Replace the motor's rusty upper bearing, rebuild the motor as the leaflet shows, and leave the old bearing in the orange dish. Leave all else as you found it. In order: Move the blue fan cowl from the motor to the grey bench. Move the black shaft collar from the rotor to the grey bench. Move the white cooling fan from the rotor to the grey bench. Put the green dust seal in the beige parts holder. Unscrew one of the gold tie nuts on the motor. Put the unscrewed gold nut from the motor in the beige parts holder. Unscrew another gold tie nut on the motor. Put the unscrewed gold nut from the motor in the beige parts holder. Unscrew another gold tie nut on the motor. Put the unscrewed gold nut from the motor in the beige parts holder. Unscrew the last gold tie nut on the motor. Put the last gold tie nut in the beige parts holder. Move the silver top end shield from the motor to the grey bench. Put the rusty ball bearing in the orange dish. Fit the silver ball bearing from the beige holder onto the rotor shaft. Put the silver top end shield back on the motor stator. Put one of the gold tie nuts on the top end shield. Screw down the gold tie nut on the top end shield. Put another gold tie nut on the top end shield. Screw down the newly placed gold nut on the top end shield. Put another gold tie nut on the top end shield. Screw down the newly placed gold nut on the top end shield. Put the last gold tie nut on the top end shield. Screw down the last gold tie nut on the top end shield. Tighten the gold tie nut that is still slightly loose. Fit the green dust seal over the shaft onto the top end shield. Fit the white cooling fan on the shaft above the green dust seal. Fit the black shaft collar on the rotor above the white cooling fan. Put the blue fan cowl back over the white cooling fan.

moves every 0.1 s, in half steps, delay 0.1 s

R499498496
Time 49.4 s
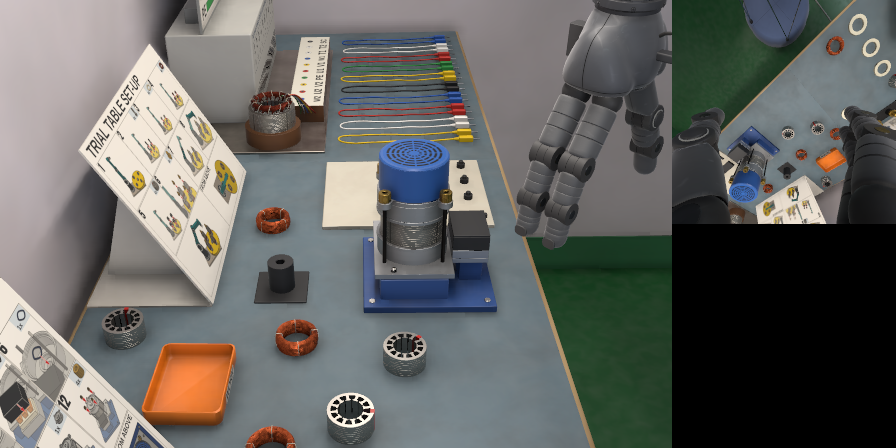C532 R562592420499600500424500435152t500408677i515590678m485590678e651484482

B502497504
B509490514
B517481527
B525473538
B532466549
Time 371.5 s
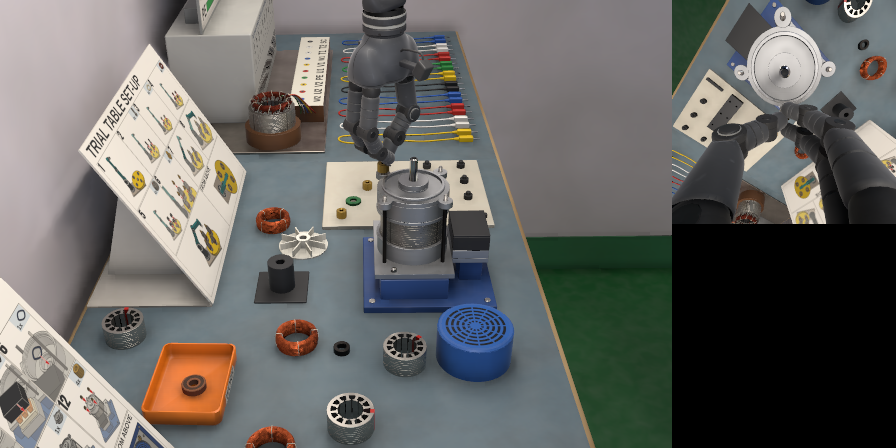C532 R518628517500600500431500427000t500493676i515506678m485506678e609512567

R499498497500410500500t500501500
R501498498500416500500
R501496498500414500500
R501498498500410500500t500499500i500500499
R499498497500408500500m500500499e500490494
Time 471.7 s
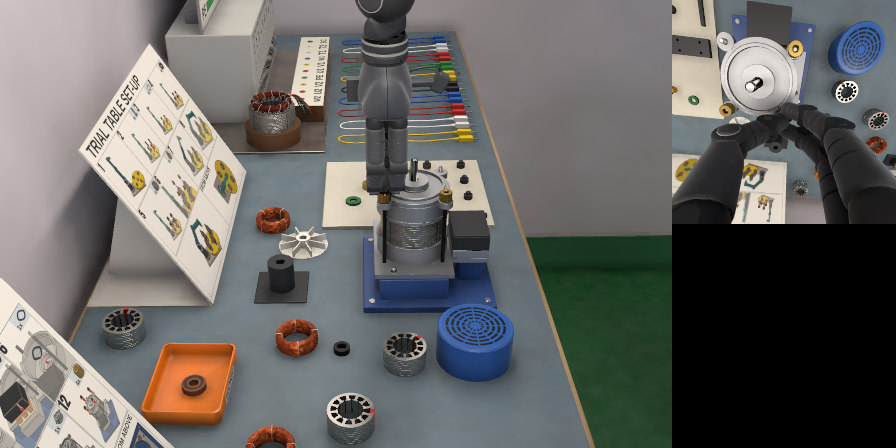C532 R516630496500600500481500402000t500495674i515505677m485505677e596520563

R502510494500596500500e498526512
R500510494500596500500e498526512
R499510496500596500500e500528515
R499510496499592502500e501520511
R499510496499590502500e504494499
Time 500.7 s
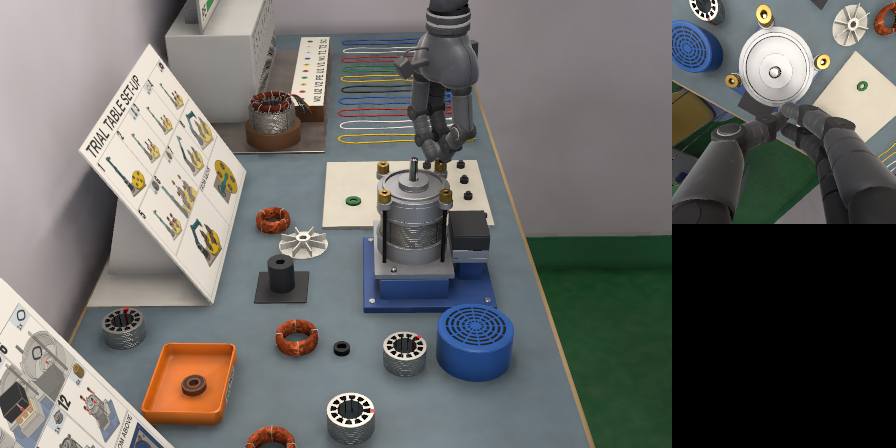C532 R539628515500600500440499580000t500493676i515506678m485507678e625494563

R501512496e494526517
R501512498500508500500e495542528
R500508500500524500500t500501500e498536525
R500510500500552500500t500503499i500497499m500497499e495526515
R499510497500580500500t500504498i500496498m500496498e496524513
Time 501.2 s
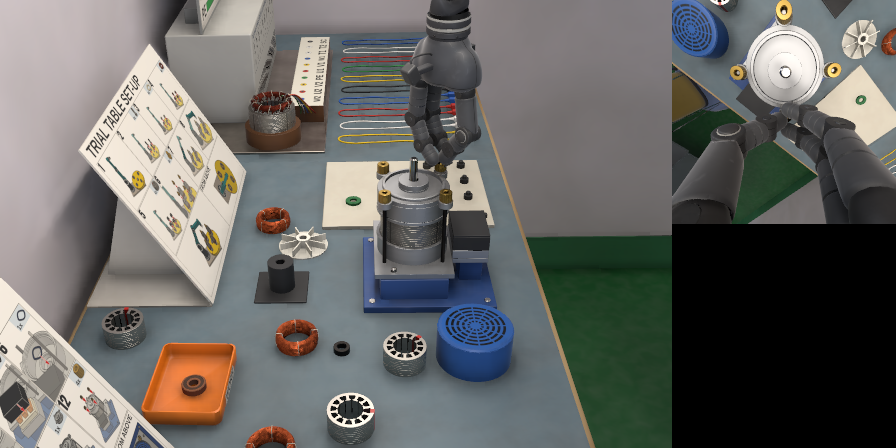C532 R539629515500600500450500587000t500493676i515506678m485506678e625499567

R498510499502594501500t500507497i500494497m500494497e494524513
R498508499502598501500t500505498i500496498m500496498e494524513
R498508499502596501500t500506498i500495498m500495498e494522513
R499508502503596499500e496522513
R502508501501596498500e496522511
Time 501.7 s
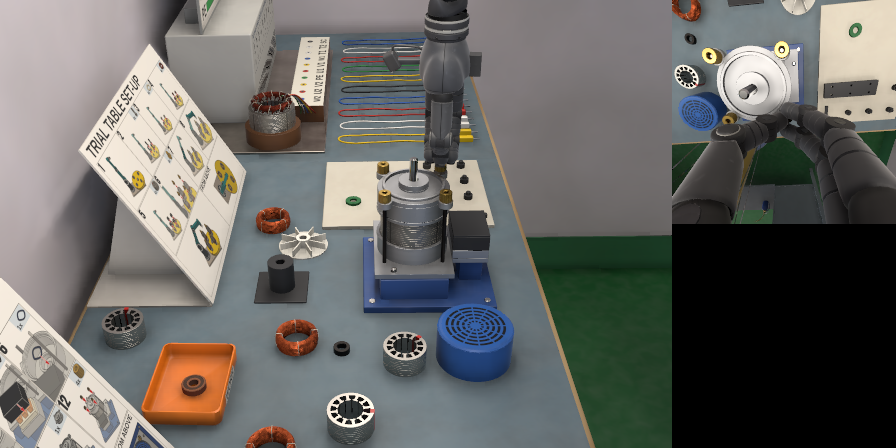C532 R538630515500600500536500593000t500494675i515505677m485505677e624504569

R502508501501596498500e498520512
R501508503503596499500m500496498e496520511
R504508501503596499500e496522511
R504508501503596499500e496522511
R504508501503594499500e496520511
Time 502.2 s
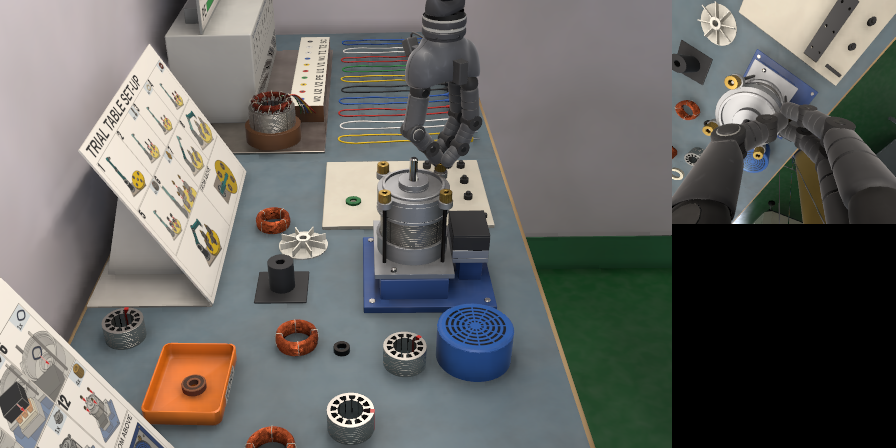C532 R538630515500600500596500529000t500494675i515505677m485505677e624508572

R504508499503596499500e496520511
R504508499501596498500e496520511
R506508500501596498500e498520512
R506508500501596498500e499522510
R507508498501594498500e499522510
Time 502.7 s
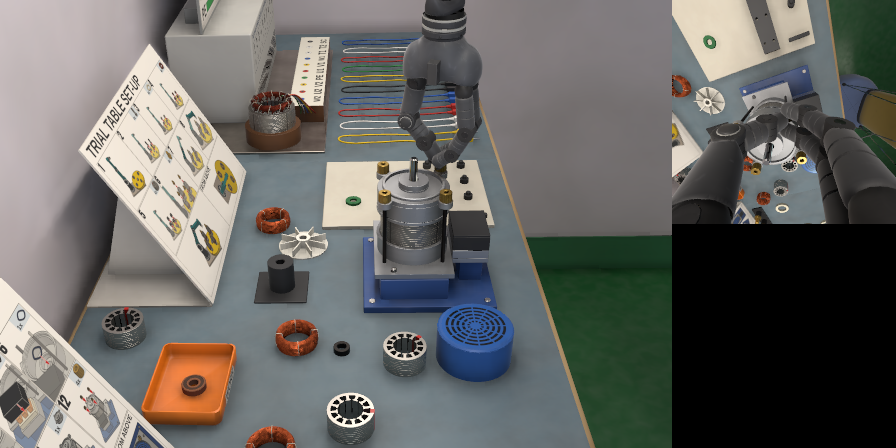C532 R538630516500600500582500443000t500494675i515505677m485505677e624511574

R507508498501594498500e499522510
R506508496501596498500e495520509
R506508496501596498500e498522512
R506508496500596500500e499522510
R504508495500596500500e501522511
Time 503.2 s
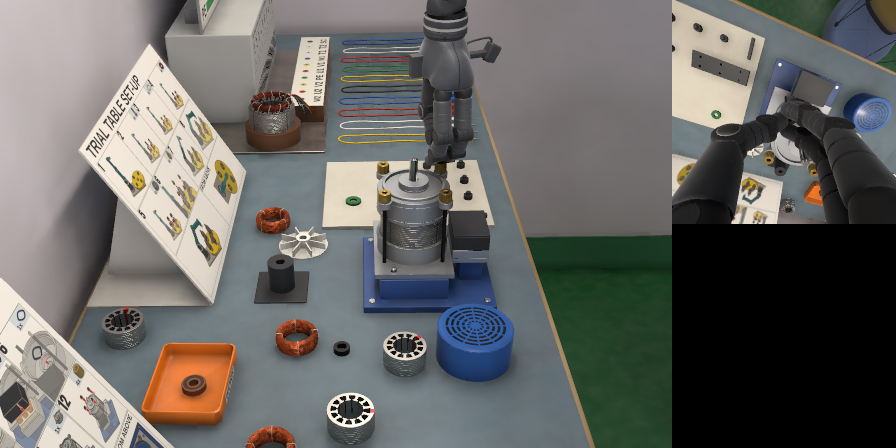C532 R538630517500600500506500400000t500494675i515505677m485505677e624514576

R504508493498594499500e499522510
R504508493498594499500e499522510
R502508494500596500500e499522510
R502508494500596500500e499522510
R500508494500594500500e501522511
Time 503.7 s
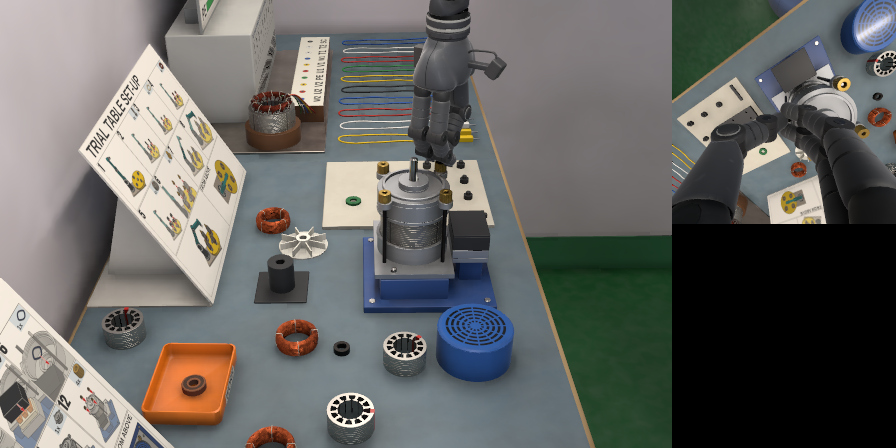C532 R539630516500600500426500433000t500494675i515505677m485505677e624517577

R500508494500596500500e501520511
R500508494500596500500e501520511
R500508494499596502500e501520509
R497508495499596502500e503520509
R497508495500594500500e501520511
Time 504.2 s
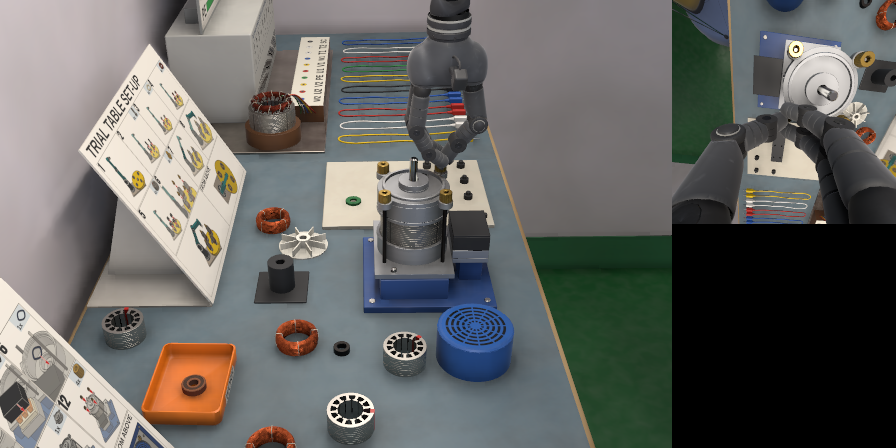C532 R539630515500600500401500517000t500494675i515505677m485505677e624520578

R497508495500568500500e499516508
R499508497501530503500
hold
hold
R498496499500494500500e504494499
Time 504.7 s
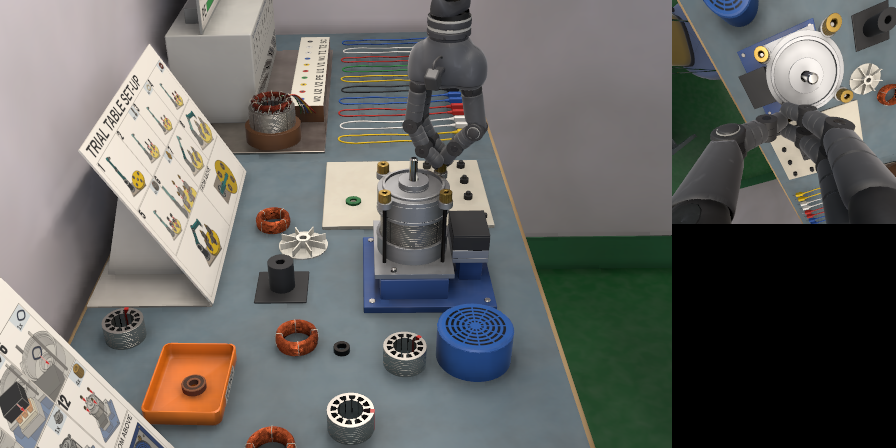C532 R539630515500600500411500546000t500494675i515505677m485505677e623521578

R498488499500484500500e509476492
R501488498500458500500e512466489
R503488497499432502500t500507497i500495498e509474490
R503492497499420502500t500505498i500497499m500497499e508488496
R503496499500414500500t500504499e504494499
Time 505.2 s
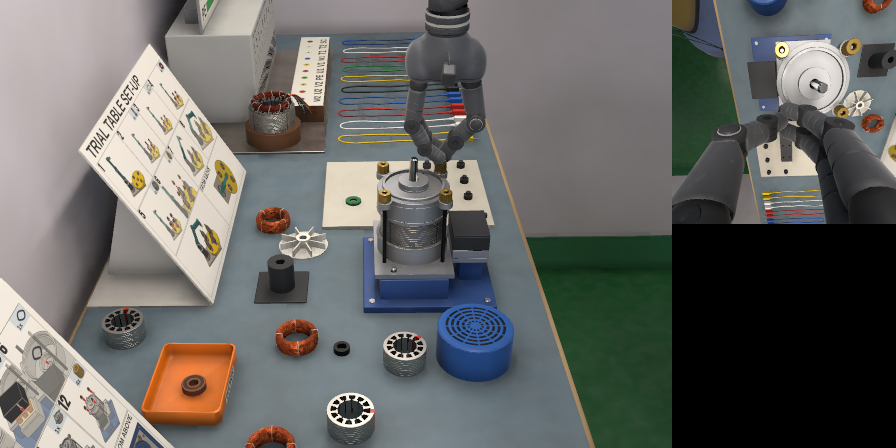C532 R539628515500600499400500499000t500494675i515505677m485505677e625514576

R500498500500410500500i500497499m500497499
R501498498500408500500t500503499i500498499m500498499e503494499
R501498498500408500500t500501499i500499499m500499499
R501496498500408500500e503492497
R501498498500408500500t500501500m500499500
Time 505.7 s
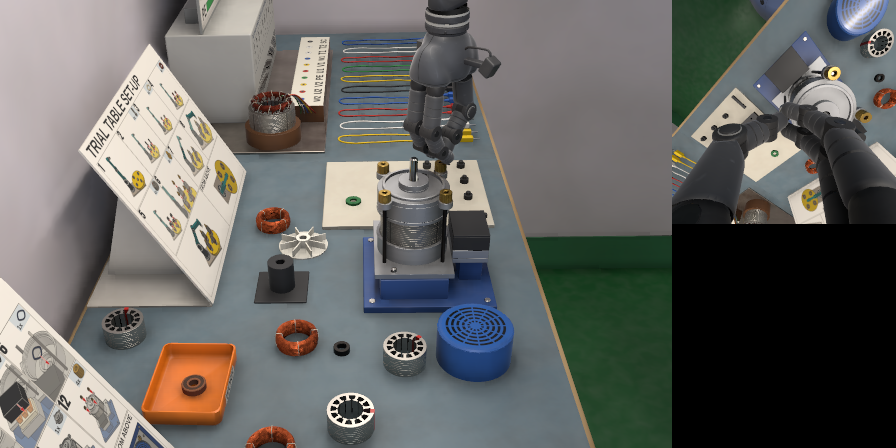C532 R539628516500600499437500422000t500494676i515506678m485506677e625511574

R499498497499410502500t500501500i500499500e501492496
R499498497500412500500e499502502
R501498496500410500500t500500499m500499500
R499498496500410500500t500499500i500499500
R499496497500408500500t500499500e501494498
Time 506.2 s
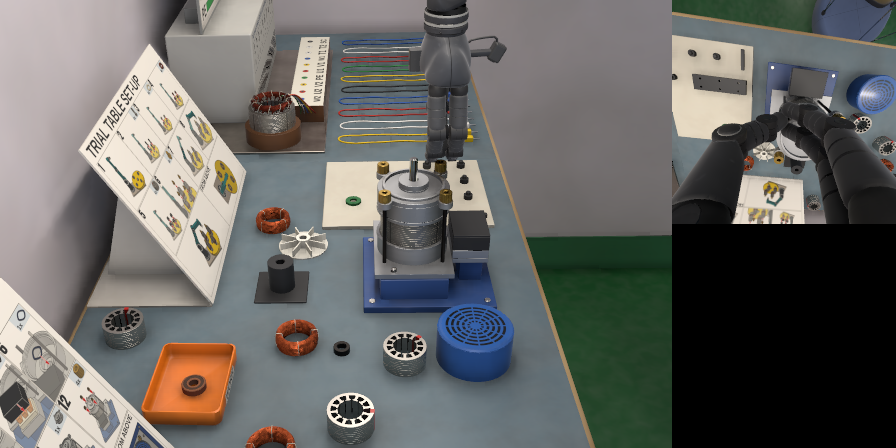C532 R538628516500600500519499402000t500493676i515506678m485506678e625510574

R499498496500408500500t500501500
R501498496500410500500e501490496
R501496496499408502500
R501496496499408502500e504490495
R501498496500408500500t500501500
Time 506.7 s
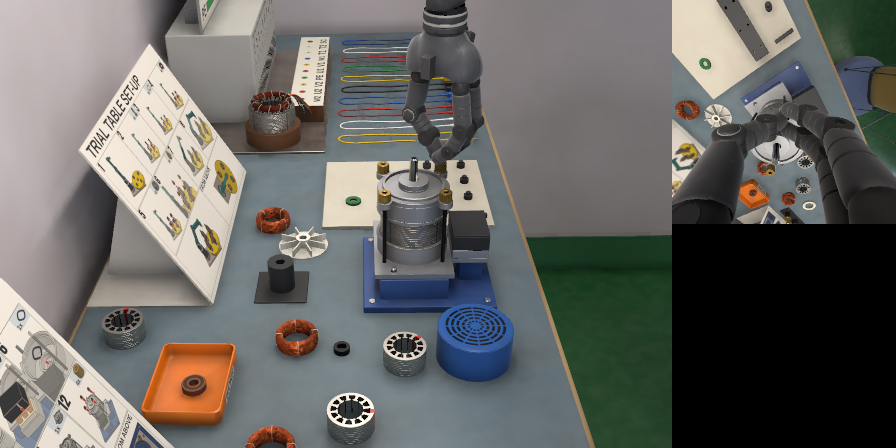C532 R538628516500600500588500453000t500493676i515506678m485506678e625507572

R499498496500408500500t500501500e498490493
R499498496500408500500t500499500
R502496494500406500500m500500499e502490494
R502496494500406500500t500499500
R501496496499406502500t500501500e504490495
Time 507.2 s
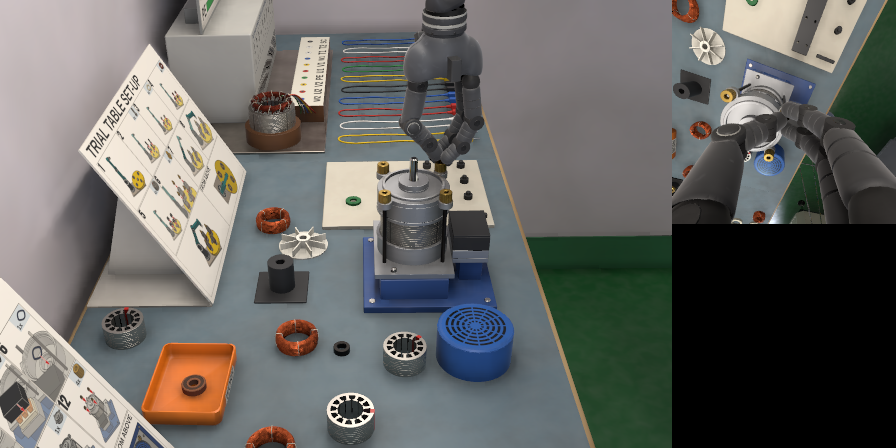C532 R538628515501600500592499540000t500492676i515506678m485506678e624503569

R503498497500408500500t500502500m500499500
R503498497500410500500i500499499e502490494
R501498496500408500500t500501500m500499500
R503496497500408500500t500499500i500499500e504490495
R503496497498406499500
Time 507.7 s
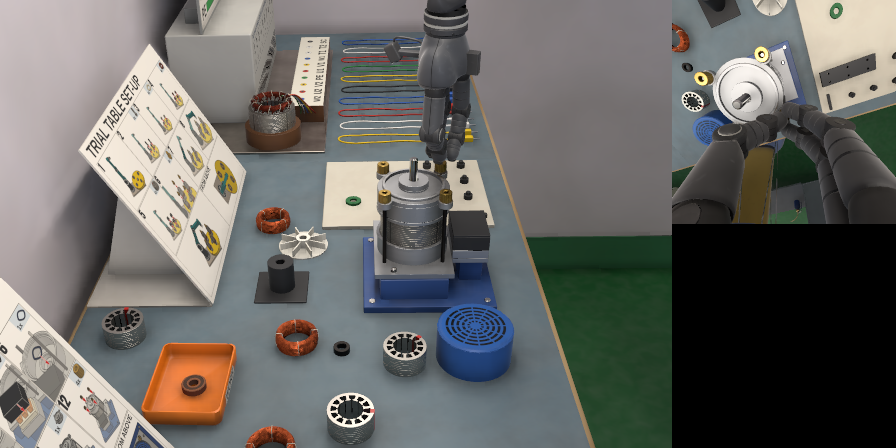C532 R538628515500600501527499596000t500493676i515506678m485507678e624499566

R503498497498408499500t500500499e504490495
R503498499500410500500t500501500
R503496497499408502500t500501500e504488493
R503498497500410500500
R503502497500438500500
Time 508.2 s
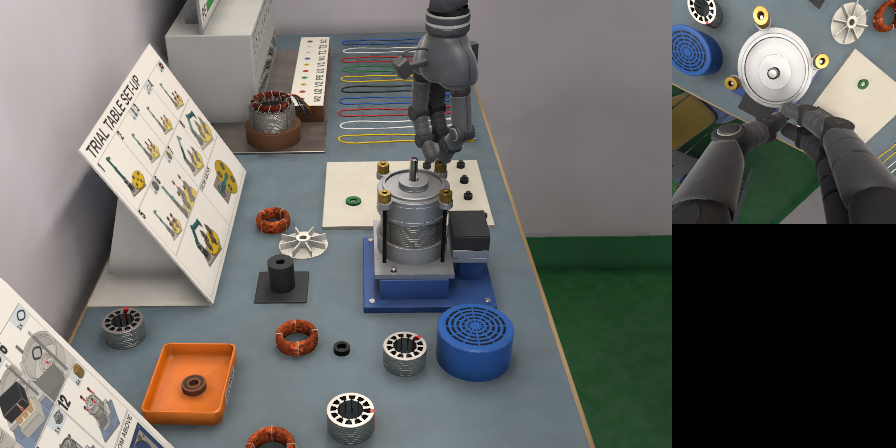C532 R539628515500600500442500582000t500493676i515506678m485506678e625494563

R501510496500474500500e497524516
R501512498500502500500e495542528
R500510500500522500500i500500499e496536524
R498508499500548500500t500501500i500499499e496526518
R499508497500576500500t500503499i500497499m500497499e496524513
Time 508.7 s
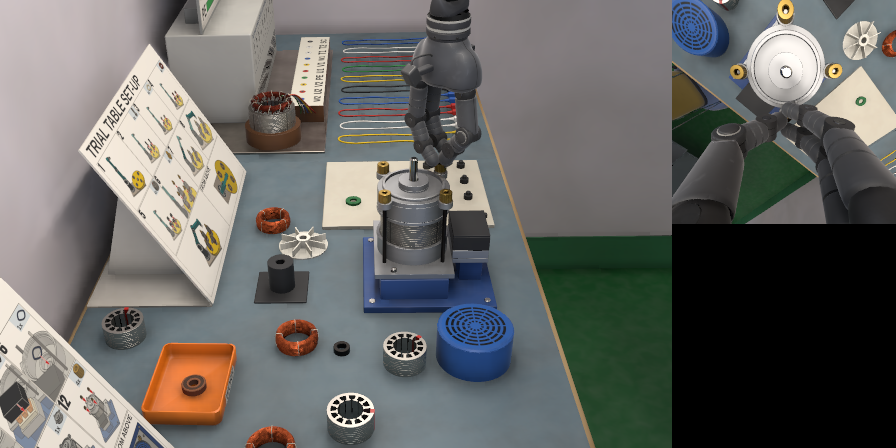C532 R539630515500600500448500585000t500493676i515506678m485507678e624500567

R499508497502592501500t500504498i500496498e496522513
R498508499502596501500e494522511
R498508499502596501500m500497499e494522511
R500508500503596499500t500506498i500496498m500495498e496522513
R500506500501596498500i500495498e496522513
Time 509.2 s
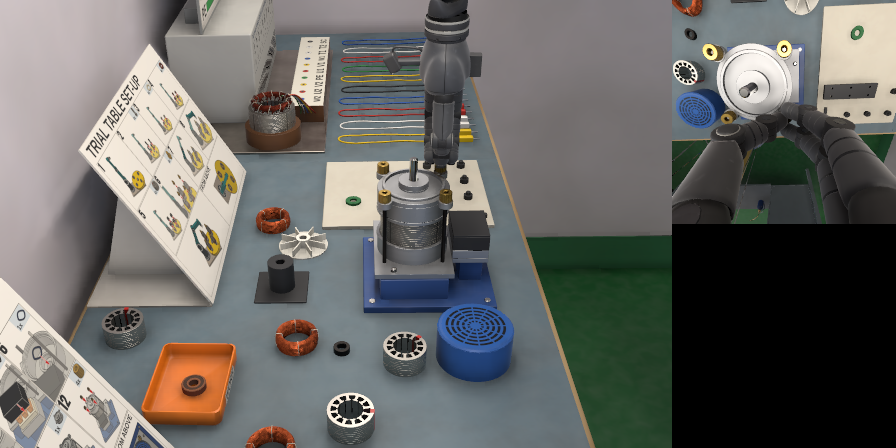C532 R538630515500600500533500594000t500494675i515505677m485506678e624504570

R501506503500596500500
R501506503502596501500i500496498m500496498e499520510
R502508501503594499500t500505498
R502508501503596499500
R504506501503596499500t500506498e497518510
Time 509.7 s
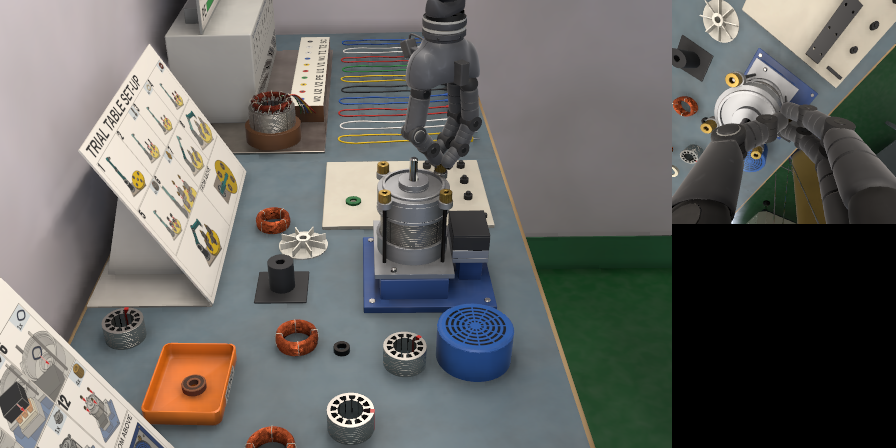C532 R538630515500600500595500533000t500494675i515505677m485505677e624509572

R504506501501596498500i500495498
R506506500501596498500e499518510
R506506500503596499500
R506508500503596499500e497520510
R506508500501594498500t500505498e501518511
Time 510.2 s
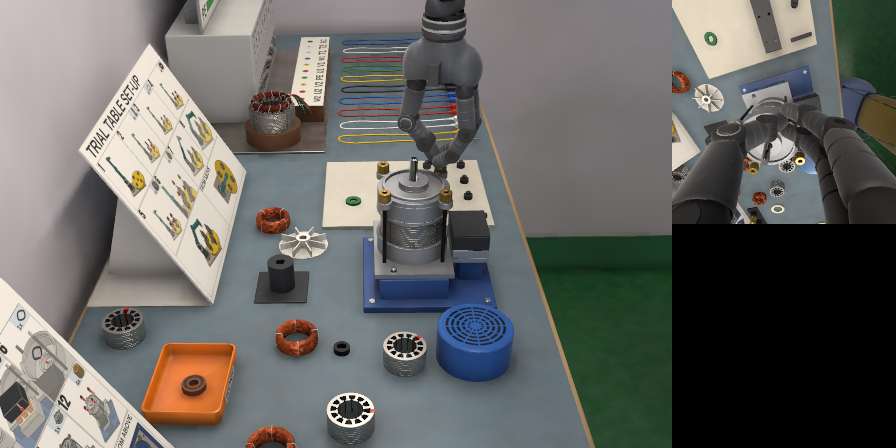C532 R538630516500600500584500446000t500494675i515505677m485505677e624512574

R507506498501596498500e502520513
R507506498501596498500t500506498
R506508496501596498500e499520510
R506506496500596500500e499516508
R506506494500596500500
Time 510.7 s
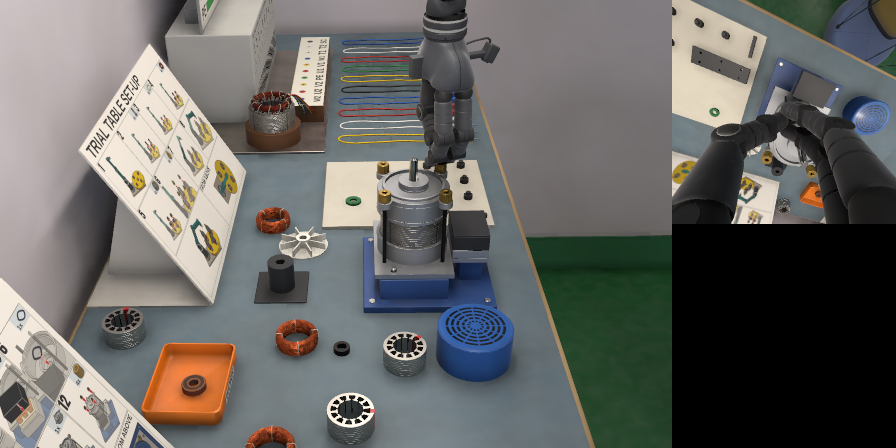C532 R538630516499600500510500400000t500494675i515505677m485505677e624515576

R506508496499596497500t500505498e499520510
R504508495499596497500e499518508
R504506493500596500500e501520509
R502506492500596500500t500506498e501522511
R502506492500596500500e499520510
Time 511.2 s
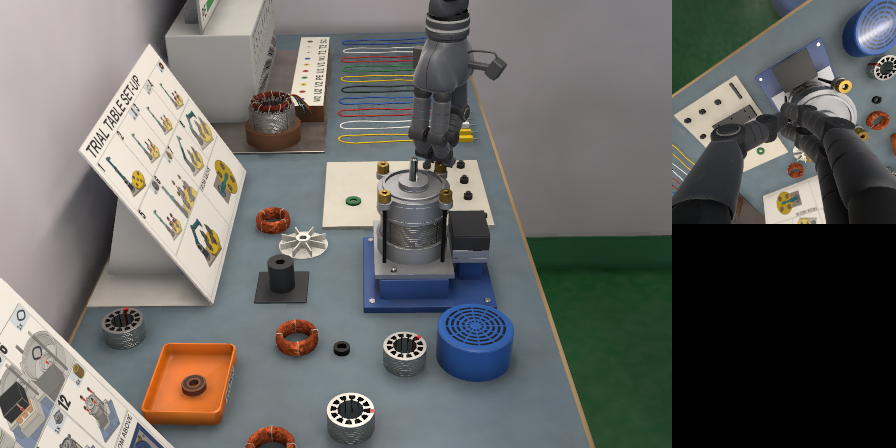C532 R539630516500600500428500431000t500494675i515505677m485505677e624518577

R502508494500594500500e499518508
R500508494500594500500e501522511
R500506494500596500500e501518509
R500508494500594500500
R498508493499596502500e499520508
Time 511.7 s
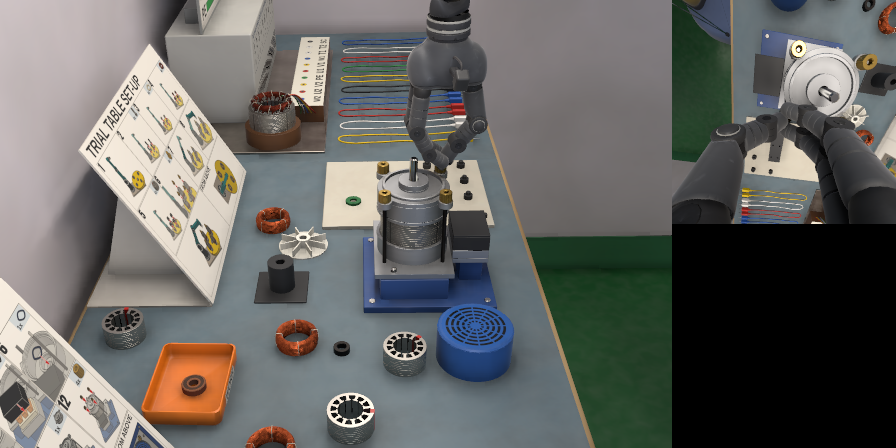C532 R540630516500600500401500513000t500494675i515505677m485505677e623521578

R497506495499576502500e502516507
R499506497500536500500
hold
hold
R499496497501494503500e506494500
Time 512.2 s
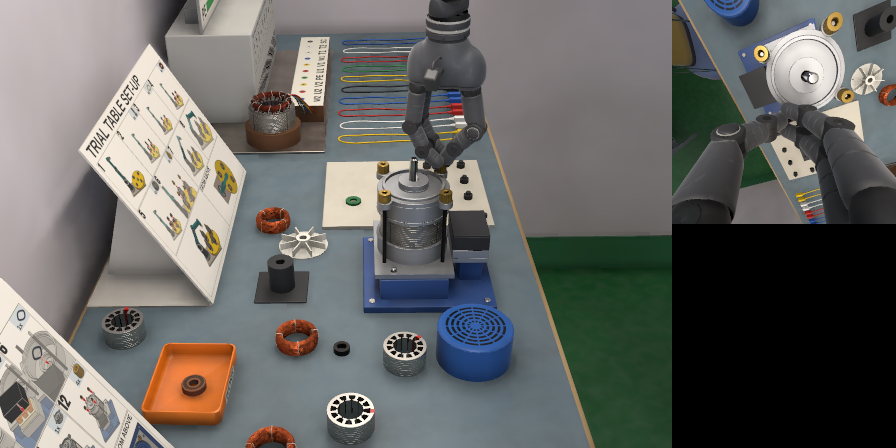C532 R539630515501600500411501545000t500494675i515505677m485505677e623522579

R499486497501484503500e511474493
R501486498500460500500t500503499i500498499m500498499e510466489
R503490497500434500500t500502500i500499500m500499500e509478492
R503494499500418500500t500500501i500499500m500499500e507490498
R503498499499412502500i500499500m500499500
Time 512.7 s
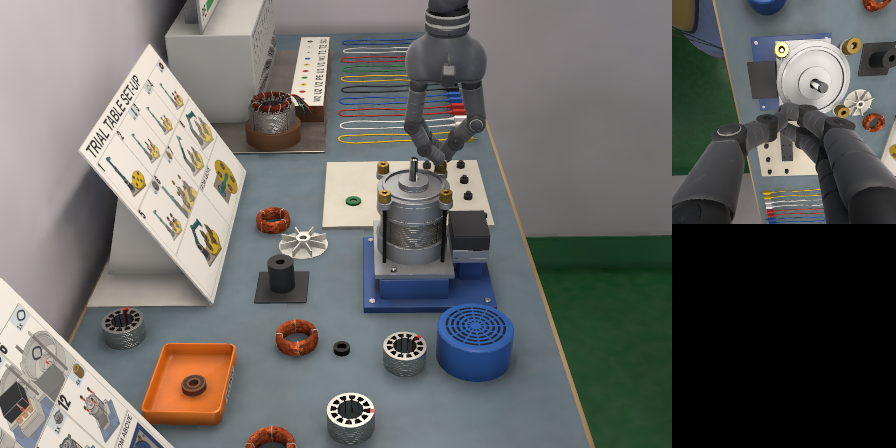C532 R539628516500600500400500500000t500494676i515506678m485506678e625515576

R501498498500410500500t500499500i500499500m500500499e504494499
R500498500500408500500i500501500m500501500
R499496497500406500500i500500499m500499500e504492499
R501498498500408500500t500501500i500499500m500499500
R501498498500408500500i500499500e501490496
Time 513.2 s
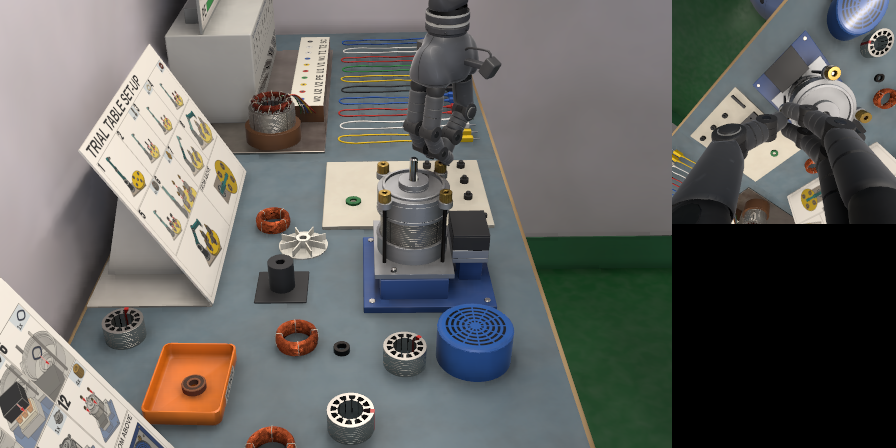C532 R539628516500600500437500422000t500493676i515506678m485506678e625512575

R501498498500408500500
R499496497500408500500t500499500e501492496
R499498497500410500500e499506502
R499498496500412500500
R501498496500412500500t500501500
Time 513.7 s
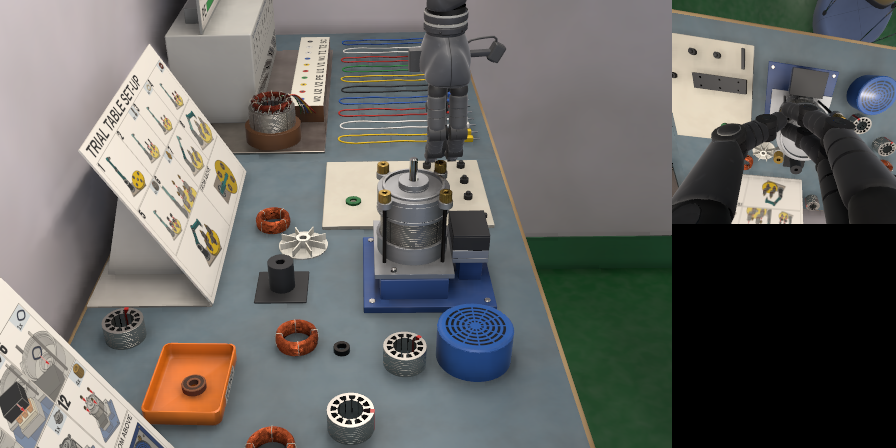C532 R538628516500600500520500402000t500493676i515506678m485506678e625511574

R501496496500410500500t500501500e503492499
R499496496500408500500
R499498496500408500500e499490496
R499498496500408500500
R501496496500408500500e503490497
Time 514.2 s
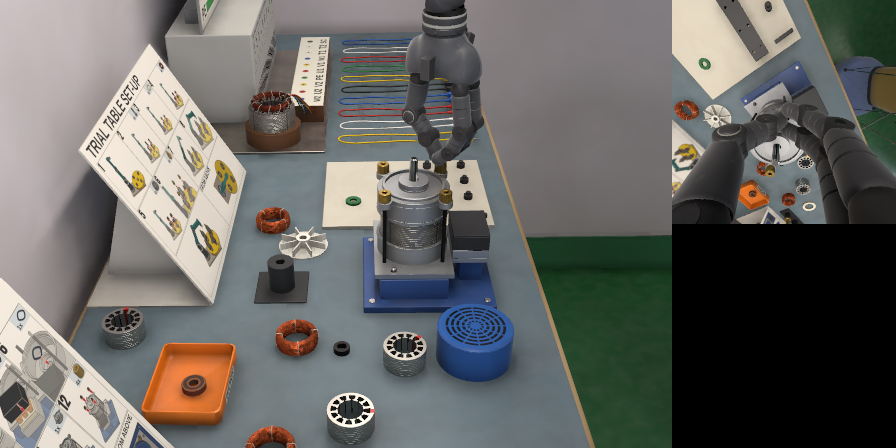C532 R538628516501600500588499452000t500493676i515506678m485506678e624508572

R501498496499408502500
R501498496499408502500e504490495
R501498496500408500500
R502496494500410500500e500490494
R502496494500408500500
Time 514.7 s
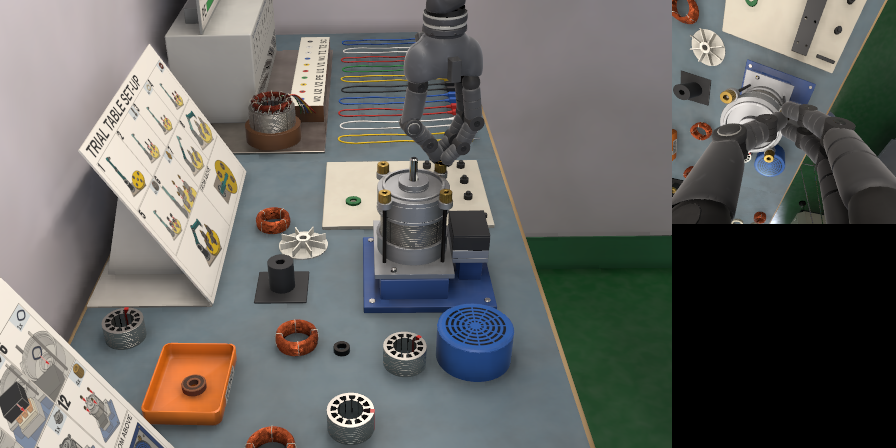C532 R538628515500600500592500538000t500493676i515506678m485506678e624504569

R503496497500408500500e504490495
R503498497500408500500
R503498497500408500500e504490495
R503496497500408500500
R503496497500408500500e504488495
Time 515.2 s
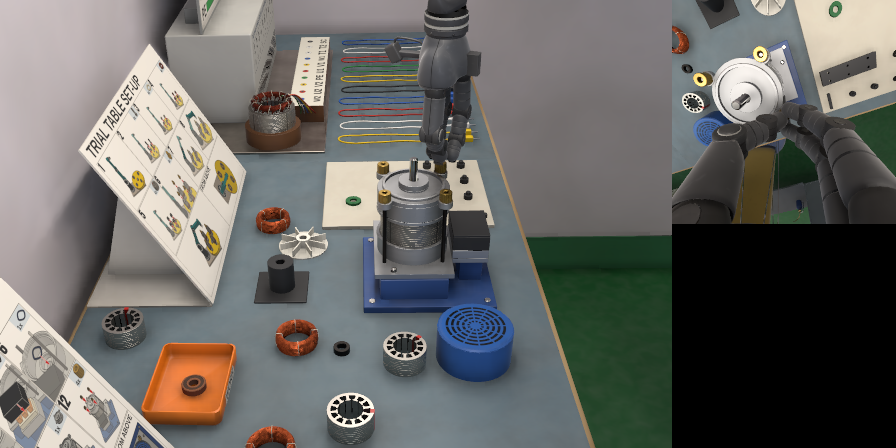C532 R539628515500600501529499596000t500493676i515506678m485506678e625500567

R501498496498408499500
R501498496498408499500e504490495
R503498499500408500500
R503496499499408502500e504488493
R503502497500434500500
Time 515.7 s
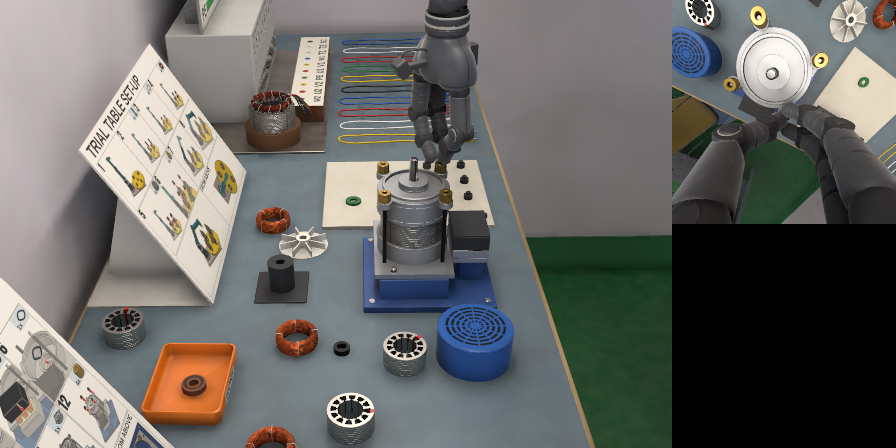C532 R539628515500600500443500582000t500493676i515506678m485506678e625495564

R503510497500472500500e496522513
R501512498500500500500e495544528
R500510500500518500500e496540526
R499510497500544500500t500501499i500498499m500498499e494528517
R499510497502574501500t500503499i500497499m500497499e494524513
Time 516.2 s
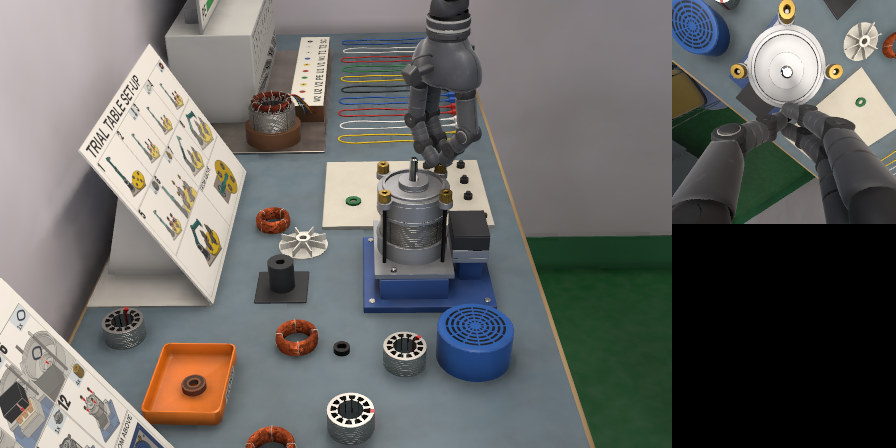C532 R539630515500600500447500585000t500494676i515506678m485506678e624501568

R498508499502590501500t500504498i500496498m500496498e494522511
R498508499502596501500t500505498i500495498m500495498e496522511
R500508500500596500500i500496498m500496498e498522512
R500508500500596500500t500506498i500495498m500495498
R499508502503596499500
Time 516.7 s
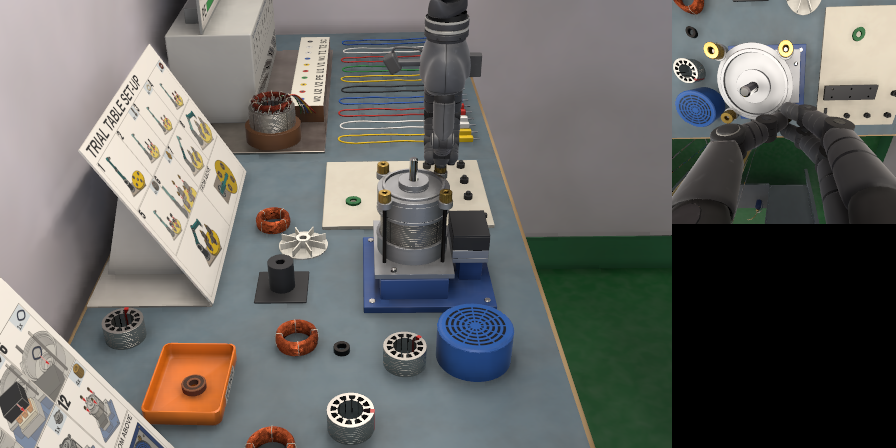C532 R538630515500600499531501595000t500494675i515505677m485505677e624505570

R501508503503596499500e493520508
R502508501503596499500i500496498e497518510
R502508501503596499500e496520511
R504508501503598499500e496520511
R504508501503596499500e496520511
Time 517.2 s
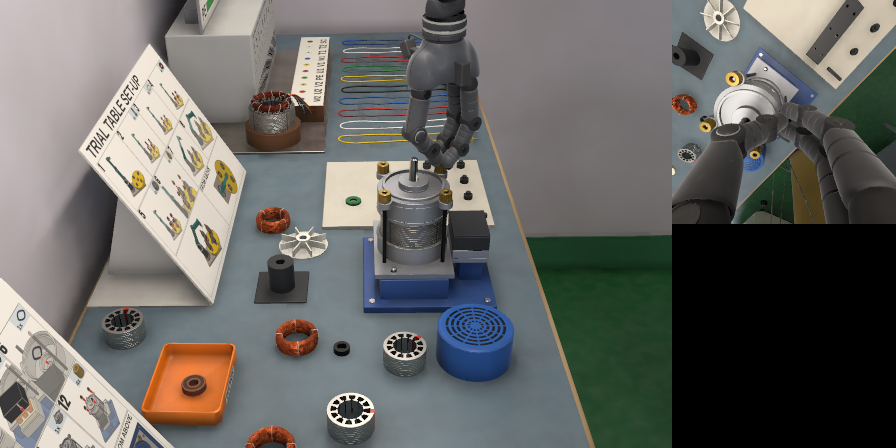C532 R538630515500600500594500534000t500494675i515505677m485505677e624509572

R504508501501594498500e497520510
R504508499501596498500e499520510
R506508500503596499500e500520513
R506508500501596498500e497520510
R505508497501596498500e497518510
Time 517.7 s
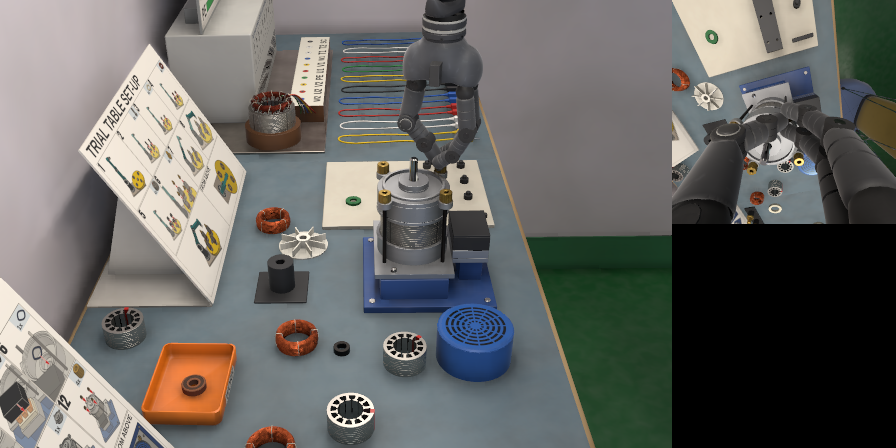C532 R538630516500600500585500447000t500494675i515505677m485505677e624512574

R505508497501594498500e497520510
R506508496501594498500e500522513
R506508496501596498500e498524512
R506508496501596498500e500522513
R506508496500596500500e501520511
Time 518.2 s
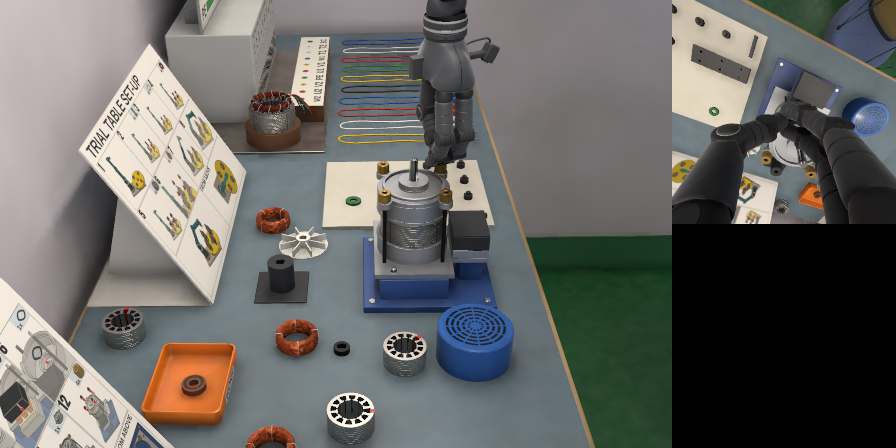C532 R538630517500600500512500401000t500494675i515505677m485505677e624516576

R504508495500596500500e503520511
R504508493498596499500e501524511
R502508492498596499500e501522511
R502508494500596500500e499520508
R502508494500596500500e499520508
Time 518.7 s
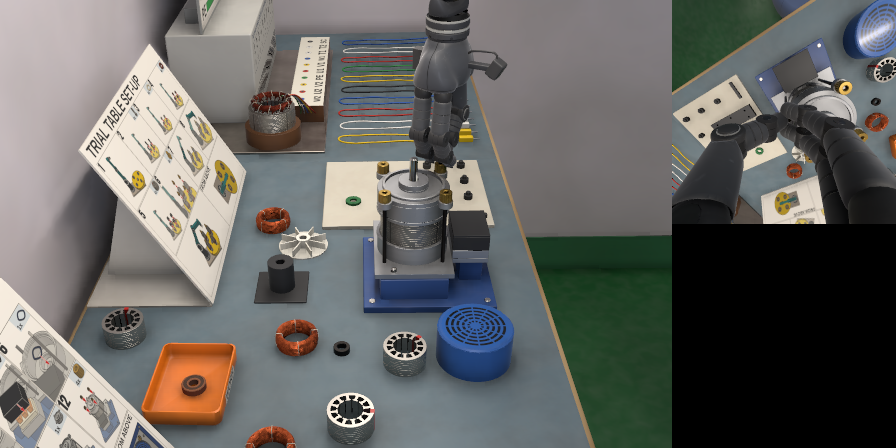C532 R539630516500600500429500430000t500494675i515505677m485505677e624518577

R500508494500594500500e501520511
R500508494500596500500e501520511
R500508494499596502500e501520509
R497508495499596502500e501520509
R497508495500596500500e499520508
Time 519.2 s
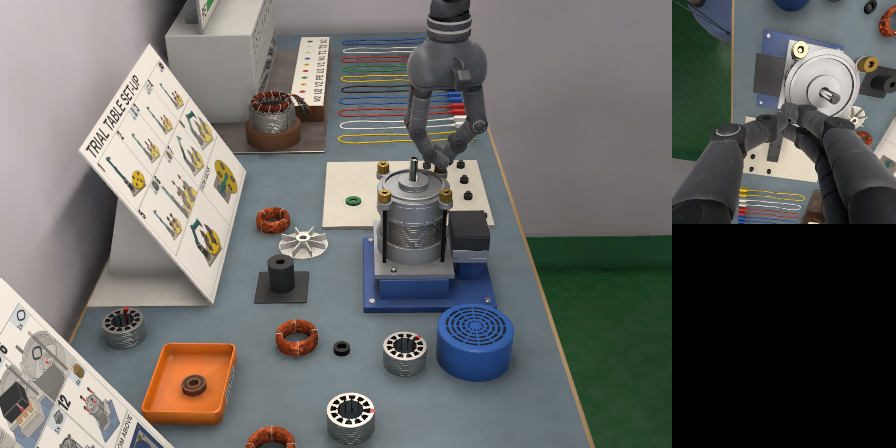C532 R539630516500600500401500512000t500494675i515505677m485505677e623521578

R497508495500578500500e499518508
R497508497499540502500
R499508497
hold
R499508497502502501500
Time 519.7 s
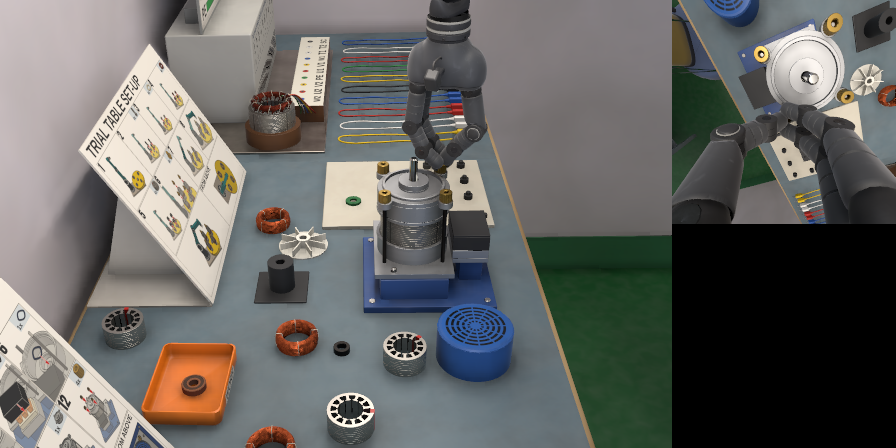C532 R539630515500600499411500545000t500494675i515505677m485505677e623522579

hold
hold
R500496500499494502500e509494499
R500488500499484502500e513474492
R501486498500458500500t500505499m500497499e510466489
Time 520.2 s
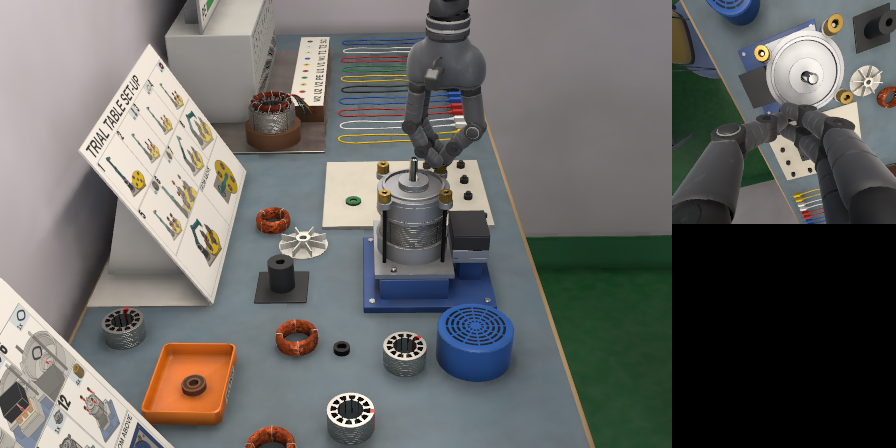C532 R539630516500600500408500540000t500494675i515505677m485505677e624519578

R503488497500430500500t500506498i500495499e507476492
R503494497499418502500t500503499i500498499m500498499e507490498
R503498499499412502500t500501500i500499500m500499500
R502498501500410500500t500499500e503494499
R500498500500410500500t500501500
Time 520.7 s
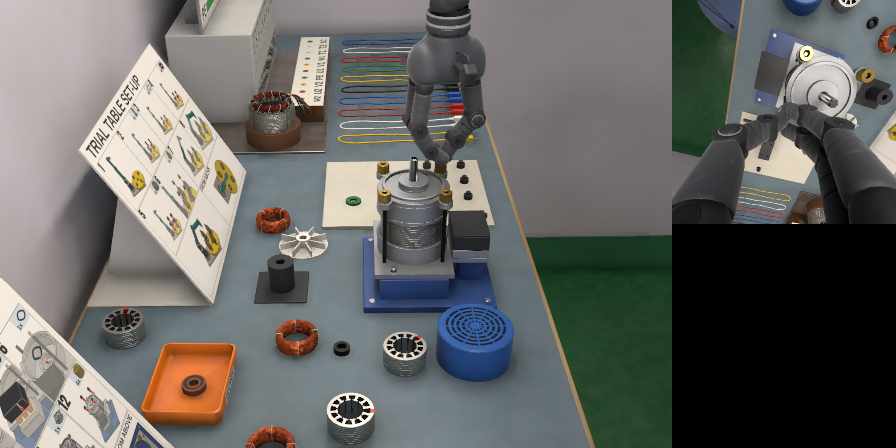C532 R539629516500600499407500464000t500494676i515506678m485506678e625514576

R499496497500410500500t500500499i500499500m500499500e501492496
R501496498500408500500i500499499m500499499
R501496498500406500500t500499500i500500499m500500499e501492496
R499498497499406502500t500501500
R499498497499406502500i500499500m500499500e501492496
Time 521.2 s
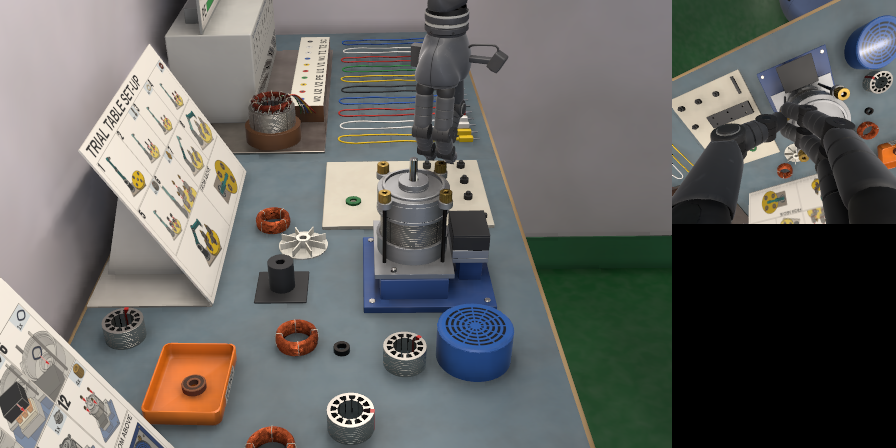C532 R539628516500600499469499405000t500493676i515506678m485506678e625512575

R501498498500406500500t500502500
R499496496500410500500t500501500e497508503
R499498496500412500500t500499500i500499500m500500499
R501498498500408500500i500500499m500500499e499498497
R499498496500406500500
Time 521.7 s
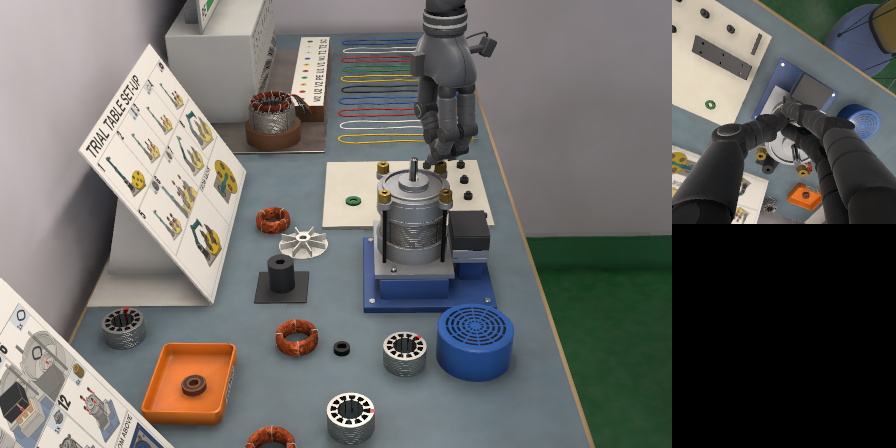C532 R538629516501600499554499416000t500493676i515506678m485506678e624510573

R500498494499406502500t500501500i500499500m500499500e500490494
R499498496499406502500t500502500i500498500m500498500
R501496496500406500500
R501496496500406500500t500501500i500499500m500499500e502490494
R501496496499406502500t500499500i500500499m500500499
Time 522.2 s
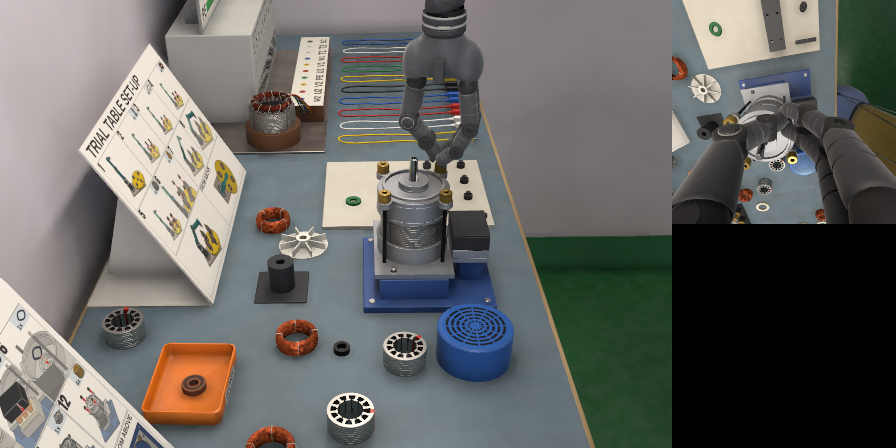C532 R538629516501600500600499491000t500493676i515506678m485506678e624507571

R502496494499404502500m500500499e502488492
R504498495500404500500
R502498494500406500500t500501500i500499500m500499500
R501498496500406500500t500502500i500498500m500498500e502490494
R503498497500404500500
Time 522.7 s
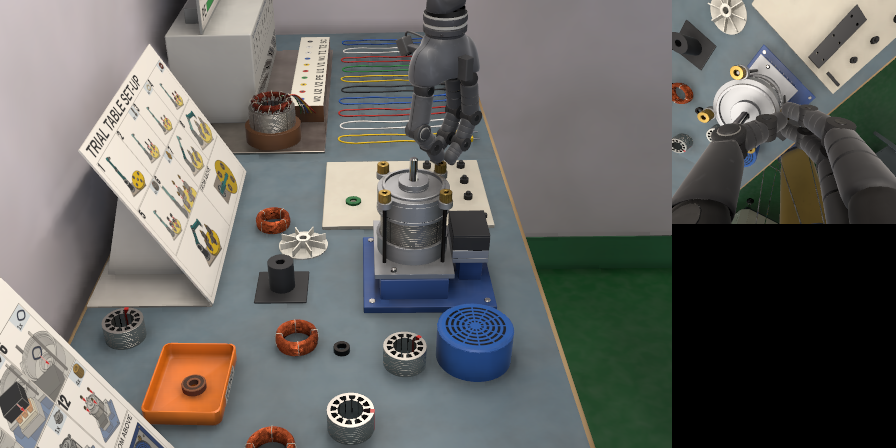C532 R538629515500600500568500574000t500493676i515506678m485507678e624503569

R503496497500406500500t500499500i500499500m500499500e504488495
R503496497500406500500i500500499m500500499
R503496497500404500500m500500499e504488495
R503498497498406499500t500501500i500499500m500499500
R503498499498406499500t500502500i500498500m500498500e504490495
